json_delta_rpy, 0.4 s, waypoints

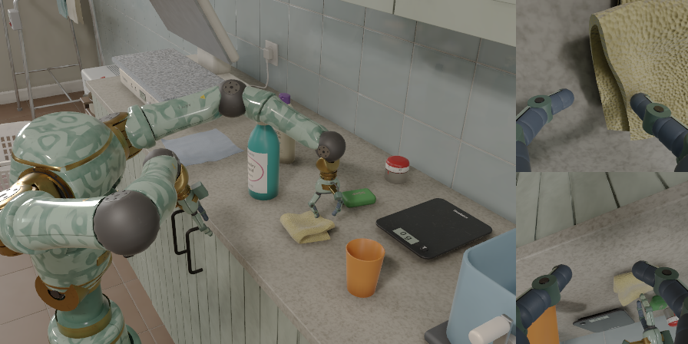R 292 56 110, 34 33 -88, -48 87 14, 33, tips 0 -22 97, 0 22 97. L 503 271 37, 0 0 -100, -89 -46 0, 31, tips 0 21 96, 0 -21 97. Camera 621 -768 707, -23 85 -48, 97 26 0

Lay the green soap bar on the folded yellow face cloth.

{"right": {"position": {"x": 0.2, "y": 0.0, "z": -0.1}, "thumb": {"thumb_x": 0.0, "thumb_y": -0.5, "thumb_z": 0.3}, "index": {"index_x": 0.0, "index_y": 0.1, "index_z": -0.1}}, "left": {"position": {"x": 4.5, "y": 3.6, "z": 1.3}, "rotation": {"roll": 0.0, "pitch": 0.0, "yaw": -0.1}, "thumb": {"thumb_x": 0.0, "thumb_y": -0.2, "thumb_z": 0.0}, "index": {"index_x": 0.0, "index_y": 0.3, "index_z": -0.2}}}
